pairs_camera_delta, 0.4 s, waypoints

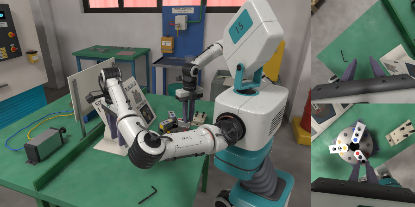R 165 80 1142, 2 91 42, 91 -19 36, 22. L -148 139 884, 2 90 43, -63 -32 71, 50. Base. Camera 697, -2 -91 -42

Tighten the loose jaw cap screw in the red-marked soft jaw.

R: position x=+5 y=-3 z=+6 rotation rx=-1.2 ry=-48.7 rz=-22.7 | L: position x=+0 y=+0 z=+0 | base forward=+0 left=+0 turn_left=+0.0
